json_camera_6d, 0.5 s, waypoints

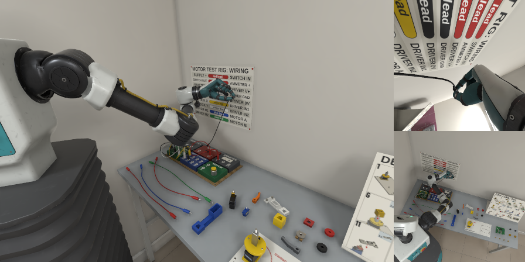R 150 -153 831, 73 49 -47, 60 -79 11, 0, tips 15 35 125, 16 56 126, 6 45 64, -10 42 58, -22 41 52. Base. Camera 580, -7 -91 -41
{"arm": {"position": [0.150, -0.153, 0.831], "rotation": [0.322, 0.363, 0.874, 0.600, -0.793, 0.108], "gripper": 0.000, "thumb": [0.015, 0.035, 0.125], "index": [0.016, 0.056, 0.126], "middle": [0.006, 0.045, 0.064], "ring": [-0.010, 0.042, 0.058], "little": [-0.022, 0.041, 0.052]}, "base": [0.000, 0.000, 0.000]}

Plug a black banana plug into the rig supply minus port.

{"arm": {"position": [0.136, -0.268, 0.780], "rotation": [0.479, 0.222, 0.849, 0.367, -0.930, 0.037], "gripper": 0.000, "thumb": [0.017, 0.044, 0.122], "index": [0.017, 0.048, 0.124], "middle": [0.006, 0.044, 0.064], "ring": [-0.011, 0.042, 0.057], "little": [-0.021, 0.041, 0.053]}, "base": [0.000, 0.000, 0.000]}
